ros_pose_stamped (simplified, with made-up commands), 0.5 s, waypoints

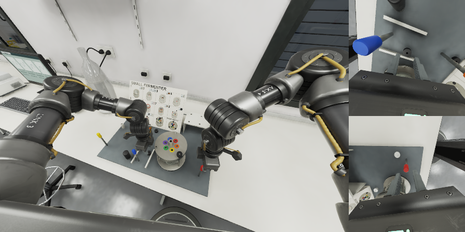R 345 -101 184, 0 0 -100, -100 -3 0, 32. L 444 196 73, -1 0 -100, 99 -10 -1, 36. Base. Camera 131 8 688, 69 7 -72, 10 -99 0
right_pose: {position: {x: 0.3449, y: -0.1006, z: 0.1836}, orientation: {x: -0.718, y: 0.696, z: 0.000, w: 0.002}}
right_gripper: {position: 0.0317}
left_pose: {position: {x: 0.4443, y: 0.1960, z: 0.0732}, orientation: {x: -0.742, y: -0.670, z: 0.003, w: 0.001}}
left_gripper: {position: 0.0361}
base: {forward: 0.0000, left: 0.0000, turn_left: 0.000}

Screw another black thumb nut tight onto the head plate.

right_pose: {position: {x: 0.3448, y: -0.1006, z: 0.1835}, orientation: {x: -0.718, y: 0.696, z: 0.000, w: 0.002}}
left_pose: {position: {x: 0.4433, y: 0.1969, z: 0.0268}, orientation: {x: -0.743, y: -0.669, z: 0.000, w: 0.000}}
